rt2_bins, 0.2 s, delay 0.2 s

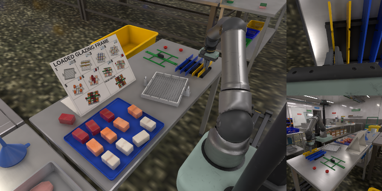R 377 -556 39, 0 0 -100, 100 1 0, 3. Base. Camera -8 547 749, 48 -58 -65, -78 -63 -1

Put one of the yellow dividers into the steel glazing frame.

0 130 135 149 128 128 123 255 128 128 128
